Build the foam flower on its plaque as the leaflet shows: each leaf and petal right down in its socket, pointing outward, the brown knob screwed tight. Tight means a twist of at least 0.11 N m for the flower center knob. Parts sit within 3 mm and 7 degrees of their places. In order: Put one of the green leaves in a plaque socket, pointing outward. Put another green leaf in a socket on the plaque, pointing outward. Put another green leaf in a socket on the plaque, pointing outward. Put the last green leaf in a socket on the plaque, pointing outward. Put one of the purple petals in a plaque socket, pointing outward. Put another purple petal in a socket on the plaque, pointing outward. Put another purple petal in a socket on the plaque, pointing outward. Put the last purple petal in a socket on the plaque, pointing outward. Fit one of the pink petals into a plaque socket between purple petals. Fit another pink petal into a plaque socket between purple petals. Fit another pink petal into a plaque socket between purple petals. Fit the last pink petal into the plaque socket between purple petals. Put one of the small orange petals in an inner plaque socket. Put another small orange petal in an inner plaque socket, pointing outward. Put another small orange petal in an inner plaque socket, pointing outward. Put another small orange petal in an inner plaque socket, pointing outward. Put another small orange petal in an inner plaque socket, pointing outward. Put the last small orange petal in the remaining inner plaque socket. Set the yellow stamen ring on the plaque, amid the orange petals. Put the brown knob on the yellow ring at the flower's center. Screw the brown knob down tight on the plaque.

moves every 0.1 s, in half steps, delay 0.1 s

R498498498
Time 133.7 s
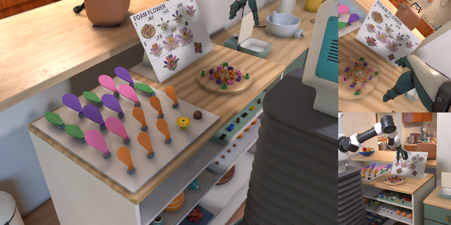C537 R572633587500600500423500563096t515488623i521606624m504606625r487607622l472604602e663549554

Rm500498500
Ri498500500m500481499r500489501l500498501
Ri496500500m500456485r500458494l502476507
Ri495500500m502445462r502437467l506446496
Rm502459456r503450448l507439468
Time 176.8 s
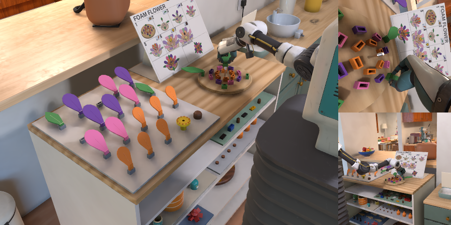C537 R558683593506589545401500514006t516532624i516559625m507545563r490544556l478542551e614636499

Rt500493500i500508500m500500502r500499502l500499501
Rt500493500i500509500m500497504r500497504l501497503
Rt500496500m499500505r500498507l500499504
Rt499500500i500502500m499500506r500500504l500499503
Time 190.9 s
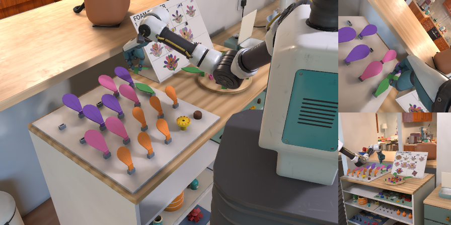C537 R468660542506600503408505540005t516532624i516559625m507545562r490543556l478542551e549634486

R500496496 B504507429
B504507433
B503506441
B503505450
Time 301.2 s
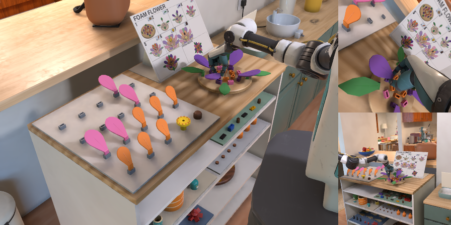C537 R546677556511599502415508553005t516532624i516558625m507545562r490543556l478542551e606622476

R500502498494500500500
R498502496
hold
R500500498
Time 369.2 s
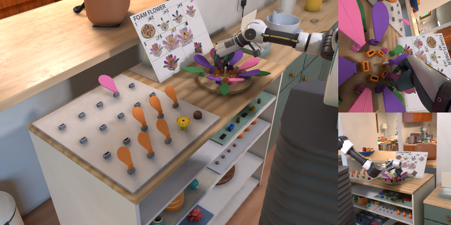C537 R551683586486591540403494478004t515533624i516559625m507545563r490543556l478542550e643633523

Rt500499500i500501500
Rt500497500i499503500
Rt500495500i499505500
Rt500492500i499508499m500501503r500498504l501498504
Ri500508500m500499504r500499503l500499503
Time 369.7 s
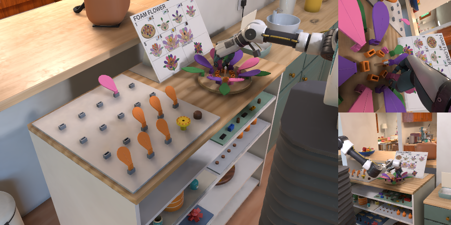C537 R551683586486591539402494479010t515529624i515563625m507545563r490543556l478542550e643633523

Rt500498501i500505500m499499508r500498507l501498506
R498492496i500501500m499500505r500499504l501499503
R499480490i500499500m500500503r500500504
R501466484m500500502r500500502l500500502
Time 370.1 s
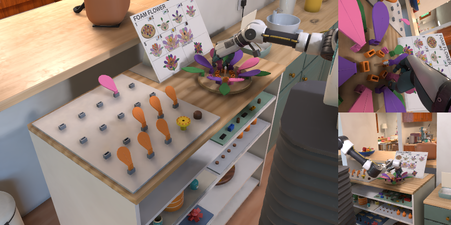C537 R551683585486591539402494479017t515525625i515570625m506544570r490541562l479539556e643633523

R504448480m500500502r500500502
R506436476502498498500m500500502r500500502
R504420476506496497500m500500502r500500502l501500502
R504414480509496493500m500500502r500499501
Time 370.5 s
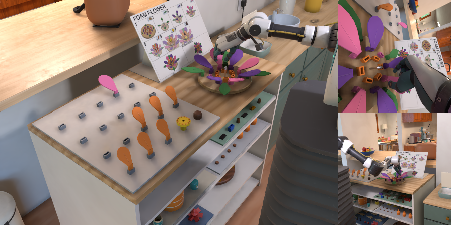C537 R552673582486591540403495478016t515525625i515569625m506544572r490541565l478539558e648628526

R498424504511494491500m500500502r500499501
R492446529513492491500
R488470545511492493500
R490486545507492493500
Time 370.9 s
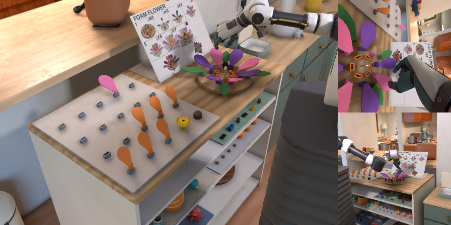C537 R552660585489588547404503473016t515525625i515569625m506543574r490540566l479539560e650620532

R494496528
hold
R500496498
hold
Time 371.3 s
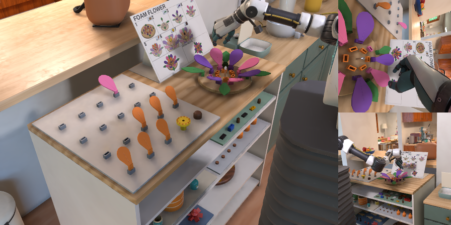C537 R550659590490587548405506471016t515525625i515569625m506543574r490540566l479539560e644622532

hold
B501500503
B503499513
B505497528
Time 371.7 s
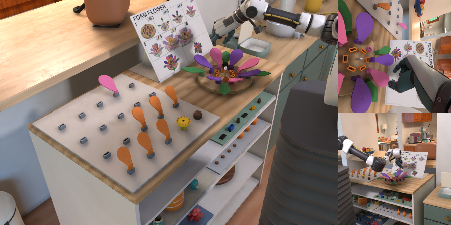C537 R550659590490587548405506470016t515525625i515569625m506543574r490540566l479539560e643622532

B508496543
B510496554
B512495564
B514494571
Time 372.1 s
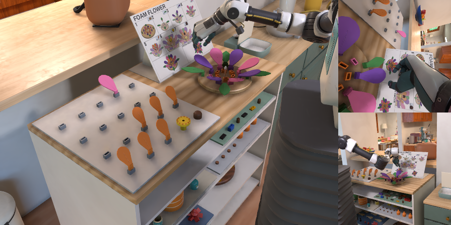C537 R525659583483587546410505457016t515525625i515569625m506543574r490540566l479539560e628622538

B514494574
B514494573
B513494570
B512495562
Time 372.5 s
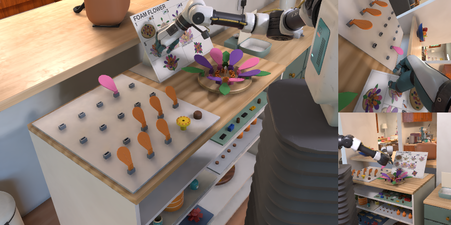C537 R487659565474587542421506439016t515525625i515569625m506543574r490540566l479539560e598622543

B510496553
B508497541
B505498527
B502499512
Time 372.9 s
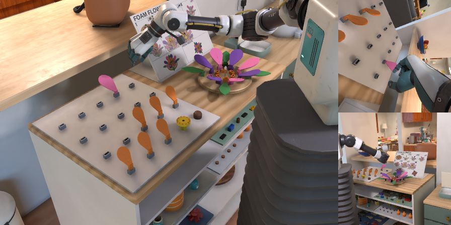C537 R464659548468587538431506428016t515525625i515569625m506543574r490540566l479539560e575622543

hold
hold
R485492493494502500500 B500500500
R461490485486502497500
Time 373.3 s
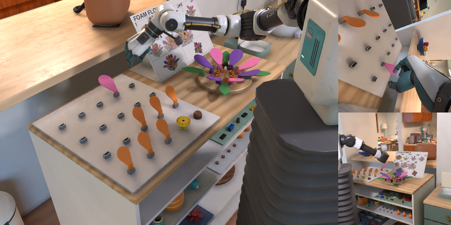C537 R463659547468587537432506427016t515525625i515569625m506543574r490540566l479539560e572622543

R442490477480500494500
R432494472481496492500
R426502468483492489500
R425516464485490487500
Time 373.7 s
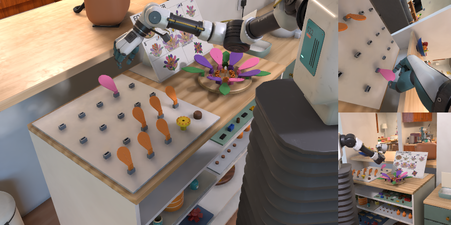C537 R451658543471592525432499426016t515525625i515569625m506543574r490540566l479539560e558627533

R439538465489490487500
R460556473495490490500
R483562483
R497554492
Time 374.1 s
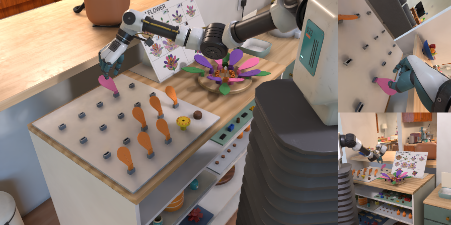C537 R440668536478596517438499422016t515525625i515569625m506543574r490540566l479539560e537625518

R504542498
R504532502
R504518500500500500500
hold
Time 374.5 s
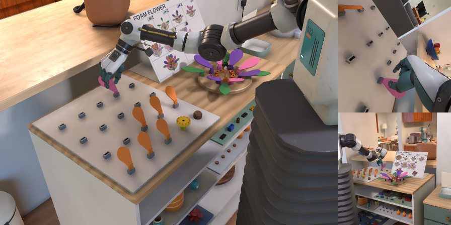C537 R440677536478596517438500422016t515525625i515569625m506543574r490540566l479539560e535625515

hold
hold
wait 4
R504494498
hold
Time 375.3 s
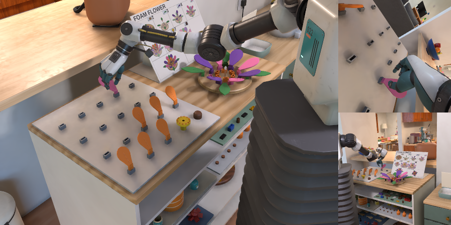C537 R440677536478596517438500422016t515525625i515569625m506543574r490540566l479539560e535625515

hold
hold
R502482498
R502466498
R502448498
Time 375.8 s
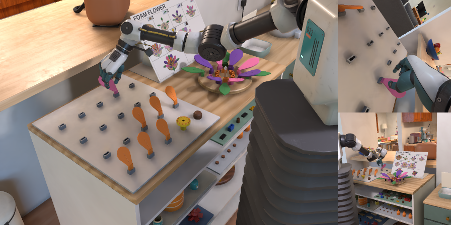C537 R440676536478596517438500422016t515525625i515569625m506543574r490540566l479539560e535625515

R504444498502502500500
R506464500
R508496501500504500500
R506526500
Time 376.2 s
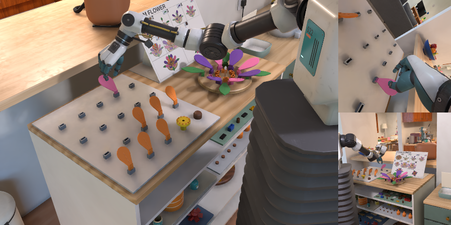C537 R440667537478596518437500422016t515525625i515569625m506543574r490540566l479539560e536625517

R504540500
R502538498
R502530496
R502514496
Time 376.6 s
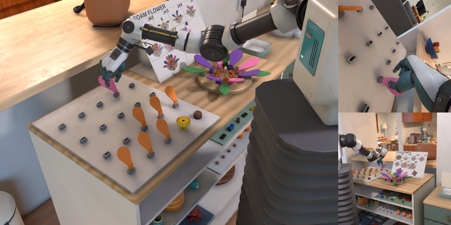C537 R440675537479596518436500423016t515525625i515569625m506543574r490540566l479539560e536626516

hold
hold
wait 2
R508506505
R513516511
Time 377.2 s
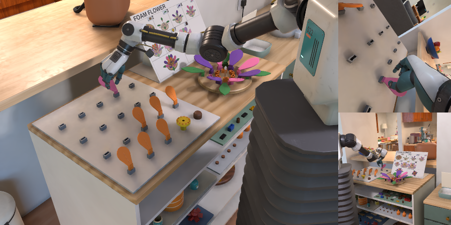C537 R440677537479596518436500423016t515525625i515569625m506543574r490540566l479539560e536626516

R511526511
R506526504
R502522496
R502514496
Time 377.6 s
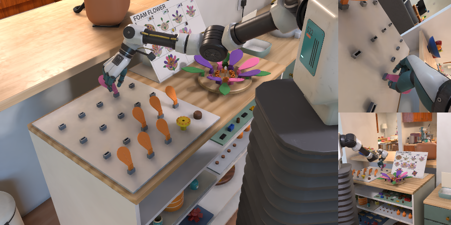C537 R442681539479596518436500423016t515525625i515569625m506543574r490540566l479539560e536626516

R504508496
R504502498
R504500496
hold
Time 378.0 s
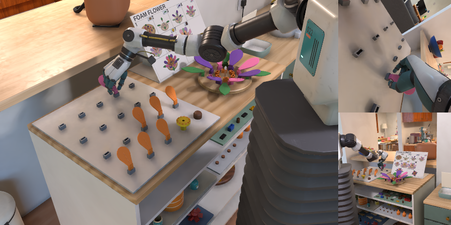C537 R442685539479596518436500423016t515525625i515569625m506543574r490540566l479539560e535626515

hold
Rt500506500i500496500
hold
Rt500506499i500495500
